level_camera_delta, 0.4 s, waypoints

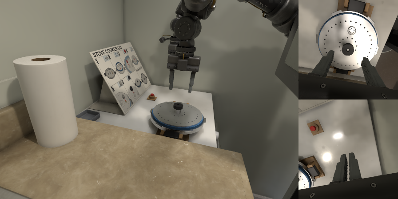R 143 226 917, 0 100 0, 38 0 92, 6. L 129 228 599, 0 100 0, 95 0 -31, 62. Base. Camera 391, 2 43 90, 100 -4 0

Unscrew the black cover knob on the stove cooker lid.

R500505500500500500502 L500505500 B500500500
